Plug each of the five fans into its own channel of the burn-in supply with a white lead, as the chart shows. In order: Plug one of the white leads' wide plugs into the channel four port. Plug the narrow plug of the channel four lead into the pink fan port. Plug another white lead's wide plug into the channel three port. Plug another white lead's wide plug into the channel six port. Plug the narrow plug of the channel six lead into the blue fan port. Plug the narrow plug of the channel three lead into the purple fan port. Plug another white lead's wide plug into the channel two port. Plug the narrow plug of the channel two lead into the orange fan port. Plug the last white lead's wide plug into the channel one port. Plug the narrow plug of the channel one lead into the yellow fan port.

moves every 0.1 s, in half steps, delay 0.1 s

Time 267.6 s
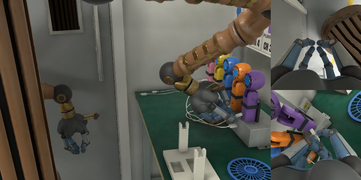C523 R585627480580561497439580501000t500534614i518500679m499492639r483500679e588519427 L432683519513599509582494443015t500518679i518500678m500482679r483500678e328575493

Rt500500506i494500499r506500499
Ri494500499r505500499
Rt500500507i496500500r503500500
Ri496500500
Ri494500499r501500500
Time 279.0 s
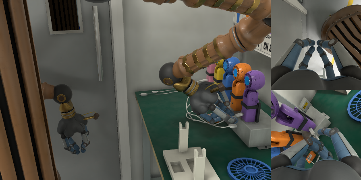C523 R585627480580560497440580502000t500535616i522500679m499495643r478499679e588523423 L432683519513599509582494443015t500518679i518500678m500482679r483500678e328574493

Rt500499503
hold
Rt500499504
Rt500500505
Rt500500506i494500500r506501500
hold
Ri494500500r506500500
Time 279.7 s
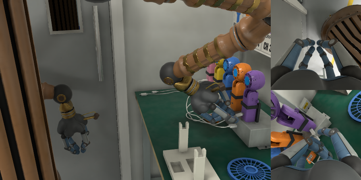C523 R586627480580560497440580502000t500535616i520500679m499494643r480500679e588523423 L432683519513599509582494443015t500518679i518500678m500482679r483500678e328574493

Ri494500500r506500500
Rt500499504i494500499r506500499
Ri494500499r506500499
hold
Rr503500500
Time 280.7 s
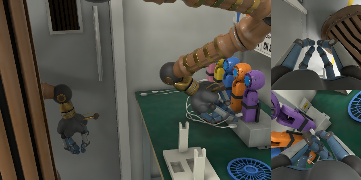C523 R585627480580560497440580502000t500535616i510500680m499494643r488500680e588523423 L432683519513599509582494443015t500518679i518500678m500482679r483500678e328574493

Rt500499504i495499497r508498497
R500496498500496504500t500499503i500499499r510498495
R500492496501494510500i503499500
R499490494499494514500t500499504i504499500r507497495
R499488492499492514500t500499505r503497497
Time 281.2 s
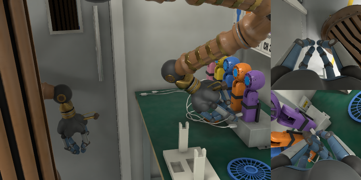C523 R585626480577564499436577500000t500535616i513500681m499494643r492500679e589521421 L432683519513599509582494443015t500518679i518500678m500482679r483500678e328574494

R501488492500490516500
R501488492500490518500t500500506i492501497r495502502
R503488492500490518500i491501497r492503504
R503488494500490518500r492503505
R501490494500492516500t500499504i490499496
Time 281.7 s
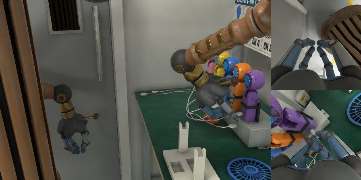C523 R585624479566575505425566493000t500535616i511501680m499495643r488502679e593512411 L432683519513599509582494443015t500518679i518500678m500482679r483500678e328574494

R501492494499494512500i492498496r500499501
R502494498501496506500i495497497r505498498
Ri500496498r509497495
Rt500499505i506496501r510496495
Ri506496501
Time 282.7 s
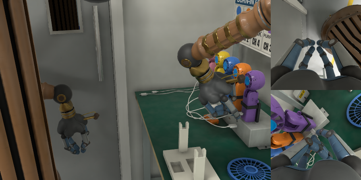C523 R585623478560580507421560490000t500535616i516498681m499495643r492500679e594507404 L432683519513599509582494443015t500518679i518500678m500482679r483500678e328574494

hold
Rt500499504i506502501m500499500r494500501
Rt500499505i506504501
Ri506505501r494500501
Rt500499506i506501500m500500499r494499501
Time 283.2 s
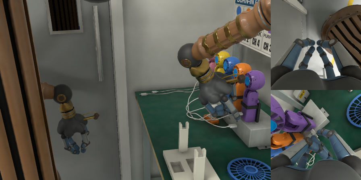C523 R586623478560580507421560490000t500535616i520501682m499495644r487500679e594507404 L432683519513599509582494443015t500518679i518500678m500482679r483500678e328574494

Ri504499500r494499501
Ri501497499r494500501
Rt500499503i497498497r498500499
hold
Rr500500499
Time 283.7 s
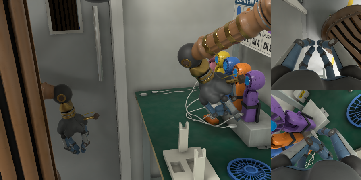C523 R586623478560580507421560490000t500535616i521500680m499496645r481500680e594507404 L432683519513599509582494443015t500518679i518500678m500482679r483500678e328574493

Rt500499504
Rt500499505
hold
Rm501494499
Rm501493490
Rt500499505m501493490
Rt500500503m500493490
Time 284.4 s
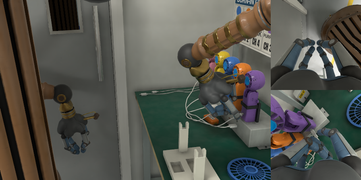C523 R586623478560580507421560490000t500534617i520500679m500495645r480500679e594507404 L432683519513599509582494443015t500518679i518500678m500482679r483500678e328574493

Rt500499503m500493490
hold
Rt500499504m501493490
Rt500500505m501493490
Rm500493490
Rt500500506
Rm500493490
hold
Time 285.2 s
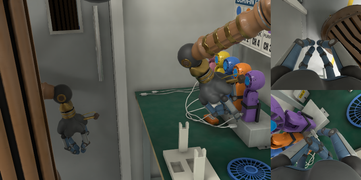C523 R586623478560580507421560490000t500534616i520500679m499493640r480500679e594507404 L432683519513599509582494443015t500518679i518500678m500482679r483500678e328574493

Rt500499504m501493490
R498500498t500499503
R496502500501502494500
R494506501501506488500t500500505m500494490
R492508503501508486500m500494490
R492508503500508484500t500500506
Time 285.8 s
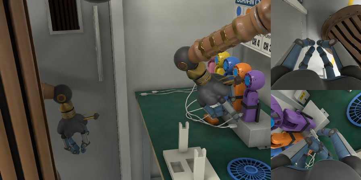C523 R585623478563577506423563492000t500534615i520500679m500492639r480500679e593509407 L432683519513599509582494443015t500518679i518500678m500482679r483500678e328574493

R494508503500508484500
R496508504500508484500t500500507
R498510502500510484500e488530541
R500510502500510484500t500499504
R500510504501508486500m500494491
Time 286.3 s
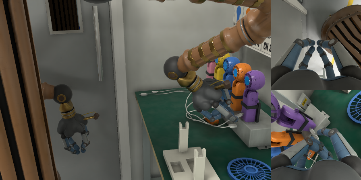C523 R585626479575566500434575499000t500535616i520500679m500493640r480500679e591518417 L432683519513599509582494443015t500518679i518500678m500482679r483500678e328574493

R500508502501508488500
R498506500501504492500t500499505m500494491
hold
Rt500500506
R500498498t500500507m501494491
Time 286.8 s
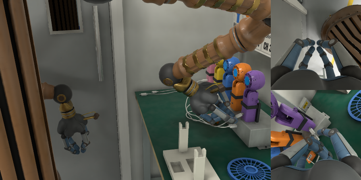C523 R585628480580560497440580502000t500534615i520500679m499493639r480500679e588524423 L432683519513599509582494443015t500518679i518500678m500482679r483500678e328575493

hold
R502500500500504496500
R502502502499506492500t500499504
R502504504499506490500
R502504502499506492500
R500500500500504496500t500499505
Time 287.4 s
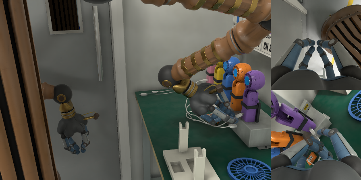C523 R586628481582556494444583503000t500535615i520500679m500493639r480500679e587526426 L432683519513599509582494443015t500518679i518500678m500482679r483500678e328575493

hold
Rt500500506
R500500498t500500507m500494491
hold
hold
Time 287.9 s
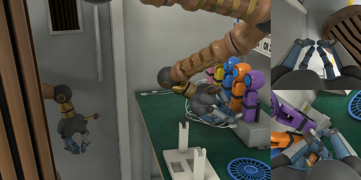C523 R586628481583555493445583504000t500535615i520500679m500493639r480500679e586527427 L432683519513599509582494443015t500518679i518500678m500482679r483500678e328575493

Rt500499505i494500500r506500500
Rt500499504
Ri494500499r506500499
Rt500499505i496500500r504500499
hold
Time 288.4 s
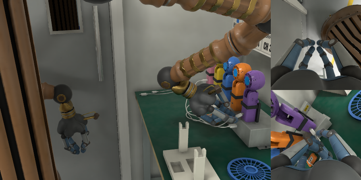C523 R586628481583555493445583504000t500535615i514500679m500493639r486500679e586527427 L432683519513599509582494443015t500518679i518500678m500482679r483500678e328575493

Rt500499506
Rt500500507
hold
Ri499500499
Rt500499505i498500499
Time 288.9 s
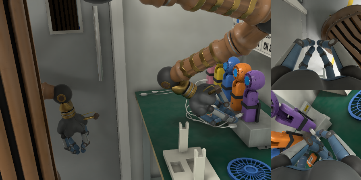C523 R586628481583555493445583504000t500535615i513500679m500494640r487500679e586527427 L432683519513599509582494443015t500518679i518500678m500482679r483500678e328575493

Rt500498504
Ri498500499
Rt500499505i494500499r503500500
hold
Rt500500507i494500499
Ri494499498r505500499
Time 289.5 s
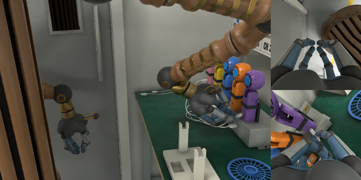C523 R586628481583555493445583504000t500535615i510501679m500493639r487500680e586527427 L432683519513599509582494443015t500518679i518500678m500482679r483500678e328575493

Ri494499497r507499497
Rr510499496
R500498498t500499505i497497497r511498494
Rt500499504i499497498r512498493
Ri500497498r510497494
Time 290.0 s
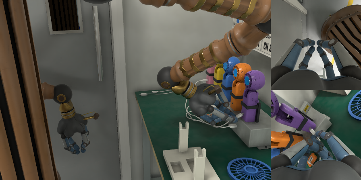C523 R586628481583555493445583504000t500535615i511500680m500493639r489501680e586528427 L432683519513599509582494443015t500518679i518500678m500482679r483500678e328575493

hold
hold
hold
R500496496500498504500
R500492496501494508500
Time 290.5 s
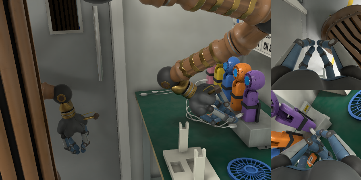C523 R586628481583555493445583504000t500535615i514499680m500493639r493499678e586528427 L432683519513599509582494443015t500518679i518500678m500482679r483500678e328575493

R499490494501492512500
R499490492499492514500
R499488492500490518500
R499488494500488520500
R499488494500488520500
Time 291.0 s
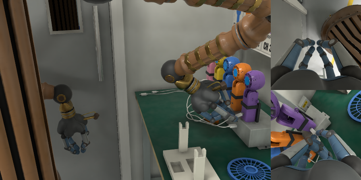C523 R585626480576565498435576500000t500535615i514499680m500493639r493499678e590521420 L432683519513599509582494443015t500518679i518500678m500482679r483500678e328575493

R501486492500490518500
R501486492500490518500
R501488494500490518500
R501490494499492514500
R502492496501492510500
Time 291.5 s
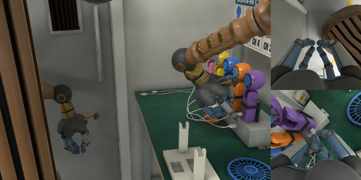C523 R585624479564577505424564492000t500535615i515499680m500493639r493499678e593511409 L432683519513599509582494443015t500518679i518500678m500482679r483500678e328575493

R500494496501496508500
hold
hold
hold
R504500500
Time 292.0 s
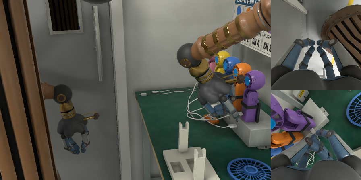C523 R585623478559580507420560490000t500535615i515498680m500493639r493498678e594507405 L432683519513599509582494443015t500518679i518500678m500482679r483500678e328575494

R508500501
R510498501
R512498501
R514500501t500500507i494500499r496500502
R516500500t500499505i494498499r493498503
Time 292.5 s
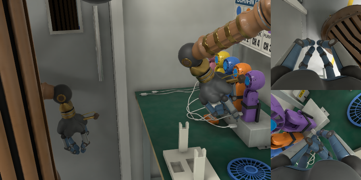C523 R586623479559581507420559490000t500534615i514501680m500493639r493501677e594507404 L432683519513599509582494443015t500518679i518500678m500482679r483500678e328575494

R516500500t500499504i494495499r491495504
R514500501i493490498r493491502
R508498499t500499505i490490496r502490498
Rt500500506i490493495r510494495e500492504
hold
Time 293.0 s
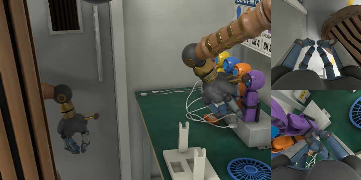C523 R589623479559580507420559490000t500534615i510497680m500493639r481495682e594507404 L433683519513599509582494443015t500518679i518500678m500482679r483500678e328575494

Rt500500507i502506499
Ri506510501
Ri506510501
Rt500499505i502509499
Rt500499504i495503496
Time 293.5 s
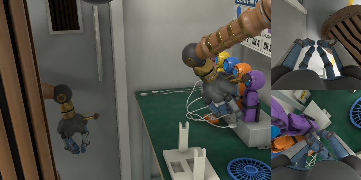C523 R589623479559580507420560490000t500535615i516503681m500493639r487493680e594506404 L432683519513599509582494443015t500518679i518500678m500482679r483500678e328575493

Ri489497495
Rt500499505i501500499r494500501
Rt500499506i505500501
Rr494501501
Rt500500507i507499502r494502501
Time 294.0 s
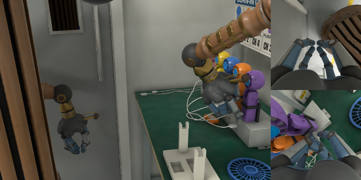C523 R589623479559580507420560490000t500535615i516506679m500493639r484493680e594506404 L432683519513599509582494443015t500518679i518500678m500482679r483500678e328575493

Ri504497500r494504501
Ri503495499r495505500
Rt500499505r497504499
Rt500498504i501497499r499503499
Rr501502498
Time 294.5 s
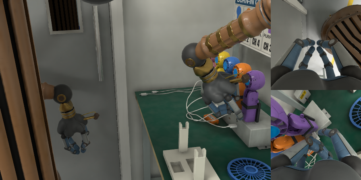C523 R589623479559580507420560490000t500535615i522502680m500493639r477498681e594506404 L432683519513599509582494443015t500518679i518500678m500482679r483500678e328575493

Rt500499505
Rt500500506i500499500
Rt500500507
hold
R496500498
R490500497
R485498496t500499505
R485498496t500499504
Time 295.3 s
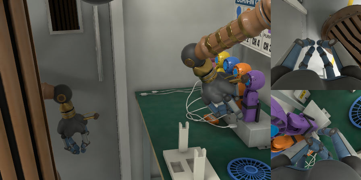C523 R588623479559580507420560490000t500535615i522500679m500493639r478500679e594506404 L432683519513599509582494443015t500518679i518500678m500482679r483500678e328575493

R487498495
Rt500499505
Rt500499506
hold
Rt500500507
R500500502500502500500
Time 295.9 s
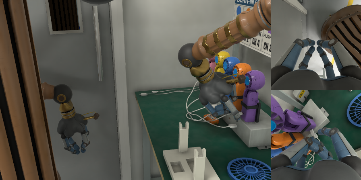C523 R586623478559580507420560490000t500535615i522500679m500493639r478500679e594507405 L432683519513599509582494443015t500518679i518500678m500482679r483500678e328575493

R507502505500506500500
R511502507500508500500t500499505
R513500505500506500500t500498504
R510498501
Rt500499505
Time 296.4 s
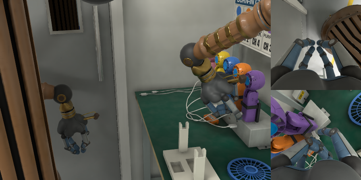C523 R588623480559580504420560494000t500535615i522500679m500493639r478500679e594508406 L432683519513599509582494443015t500518679i518500678m500482679r483500678e328575493

Rt500500506
Rt500500507
hold
Ri494500500r506500500
hold
Rt500499505i494500500r506500500
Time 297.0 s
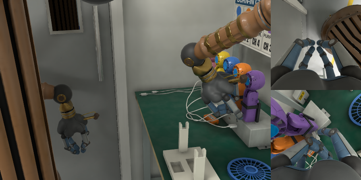C523 R589623480559580504420560494000t500535615i520500680m500493639r480500679e594508406 L432683519513599509582494443015t500518679i518500678m500482679r483500678e328575493

Rt500499504i494500499r506500499
Rr505500500
Rt500499505
Rt500499506i495500499r506501499
Ri494500499r506501499
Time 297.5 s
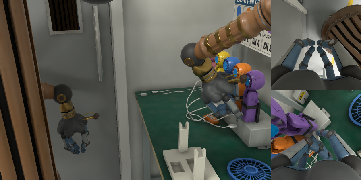C523 R588623480559580504420560494000t500535615i515500680m500493639r485500680e594508406 L432683519513599509582494443015t500518679i518500678m500482679r483500678e328575493

Rt500500507r507501498
Ri492499497r508500496
Ri490499495r509499495
Rt500499505i489498494r507498496
hold
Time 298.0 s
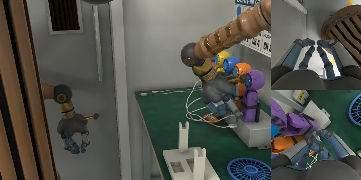C523 R588623480559580504420560494000t500535615i514500681m500493639r487501680e594508406 L432683519513599509582494443015t500518679i518500678m500482679r483500678e328575493

R500498498500498498500
R501496494500492498500
R503494494500490500500
R505496493
R508498497
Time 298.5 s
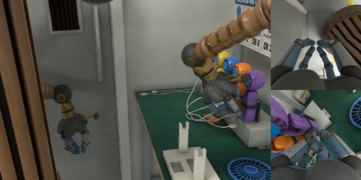C523 R589623479559580507420560490000t500535615i513501680m500493639r485500681e594506404 L432683519513599509582494443015t500518679i518500678m500482679r483500678e328575493

R508498499
R510498499
R508498499
R506498499
R506498499
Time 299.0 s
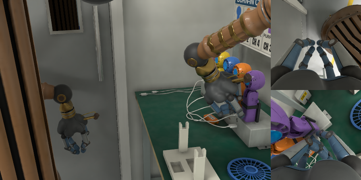C523 R591623479559580507420560490000t500535615i512501679m500493639r485500681e594505403 L432683519513599509582494443015t500518679i518500678m500482679r483500678e328575494

R508498499
hold
hold
hold
R500498500
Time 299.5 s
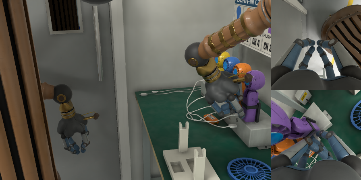C523 R591623479559580507420560490000t500535614i512502679m500493639r485501681e594505403 L432683519513599509582494443015t500518679i518500678m500482679r483500678e328575494

R498498498
hold
hold
Ri506500501r501500500
Rr501500500
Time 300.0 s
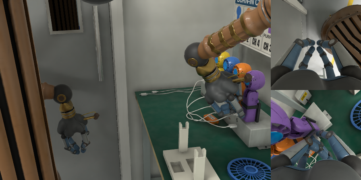C523 R591623479559580507420560490000t500535615i512501679m500493639r485500681e594505403 L432683519513599509582494443015t500518679i518500678m500482679r483500678e328575494

Rt500499506i506500501r501500500
Ri506500500
Rt500499507i501500500r501499499
Ri499500500
Ri498500500r500498499
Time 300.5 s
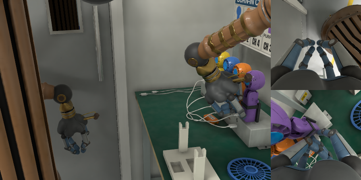C523 R591623479559580507421560490000t500535615i519501680m500493639r485500681e594505403 L432683519513599509582494443015t500518679i518500678m500482679r483500678e328575493

Rt500499505r500498499
Rt500499504
Rr501498499
Rt500499505r502498500
Rt500500506r502499500
R498498500t500500507r504500500
R492500499
R484502500m500494491r503501500
R480502498r501502500
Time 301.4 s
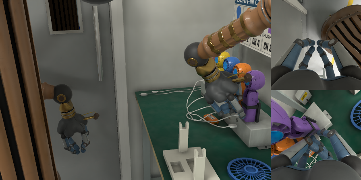C523 R590623479559580507421560490000t500535615i518501680m500493639r486499681e594505403 L432683519513599509582494443015t500518679i518500678m500482679r483500678e328575493

R480500498t500499505r499503500
R480500498t500499504r496502500
R482502500r494501501
R490502499t500499505r497499500
Rt500499506i501499499r497499499
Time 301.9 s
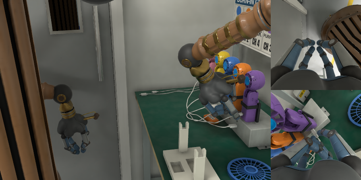C523 R585623479559580507421560490000t500535615i518501680m500493639r484502681e594508405 L432683519513599509582494443015t500518679i518500678m500482679r483500678e328575493

Rt500499507r496499500
Rt500500507i502499499r496499499
Rr498499499
R498500498501502494500
R498504498503502488500t500499505r501500499
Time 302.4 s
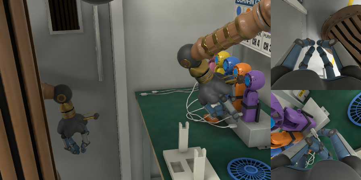C523 R585624479559580507421560490000t500535615i519501679m500493639r480500680e594508406 L432683519513599509582494443015t500518679i518500678m500482679r483500678e328575493

R496506498501502486500
R498504498501504486500
R498504498502504486500
R498504498503502488500t500499506
R498502498501502492500t500499507
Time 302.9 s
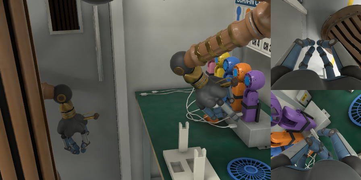C523 R585625479569572506428569493000t500535615i520500679m500493639r480500679e592513411 L432683519513599509582494443015t500518679i518500678m500482679r483500678e328575493

hold
hold
hold
Rt500499505i494500500r506500500
Rt500499504
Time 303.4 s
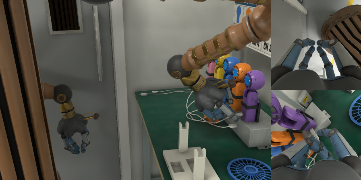C523 R585625479571570506431572494000t500535615i520500679m500493639r480500679e592515413 L432683519513599509582494443015t500518679i518500678m500482679r483500678e328575493

Ri494500499r506500499
Rt500499505i494500499r506500499
Rt500500506i495500499r505500499
Rt500500507
Ri498499500
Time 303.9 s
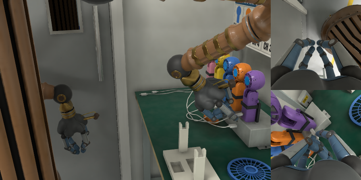C523 R585625479571570506430572494000t500535615i512500679m500492639r488500679e592515413 L432683519513599509582494443015t500518679i518500678m500482679r483500678e328575493

Ri496499499
Ri494499499
Rt500499505i494498499
Rt500499504i494498498r504500498
Rr507499497
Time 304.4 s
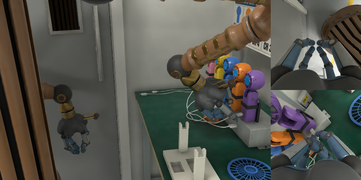C523 R585625479571570506430572494000t500535615i510500679m500493639r488500680e592515413 L432683519513599509582494443015t500518679i518500678m500482679r483500678e328575493

Rt500499505i504498500r502499498
Rt500499506i506498501r499499499
Rt500499507i506499501r494500501
Ri506499501r495500501
Rt500500507i504501500r498501500
